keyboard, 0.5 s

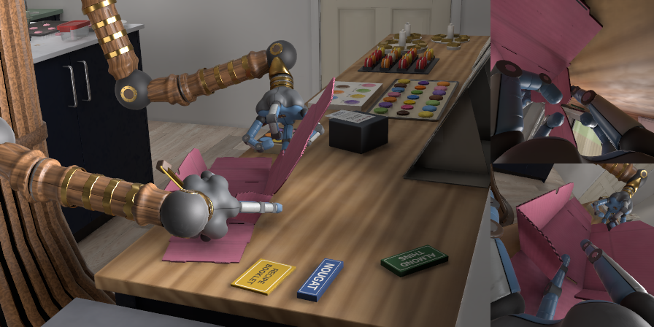R -85 571 1349, 14 33 93, 99 0 -15, 195, tips 0 -149 154, 32 6 190, -9 124 172, -20 0 187. L 65 567 1607, -4 73 -68, 29 66 69, 16, tips 0 1 179, 35 0 132, 0 -35 132, -34 0 132. Base. Camera 1411, -2 34 94, 100 5 0

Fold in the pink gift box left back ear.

L> a34 r19 s1 k1 q3 l2 x1
